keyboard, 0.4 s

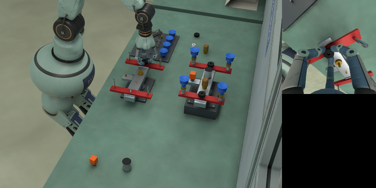R 11 1138 1519, 0 100 0, 17 0 -99, 22, tips 0 -19 145, 17 4 145, -14 15 146. Base. Camera 1230, -1 66 75, 100 1 0

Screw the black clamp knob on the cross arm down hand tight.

> e9 x15 index 0 2 1 middle -1 -2 0
